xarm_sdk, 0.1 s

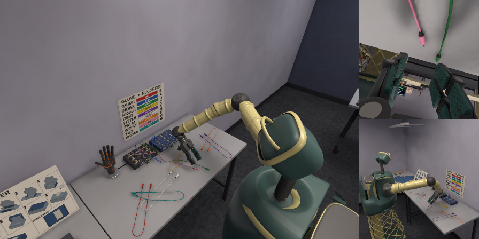R 632 -256 82, -79 -2 -62, 2 -100 0, 50. Base. Camera -9 565 1152, 58 -58 -58, -70 -72 3
arm.set_servo_cartesian([632.2, -255.7, 81.8, -179.9, 51.8, 1.2])
arm.set_gripper_position(380)
base.move(0.0, 0.0, 0.0)

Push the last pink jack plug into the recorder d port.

arm.set_servo_cartesian([645.4, -260.8, 79.7, -179.8, 60.9, 1.3])
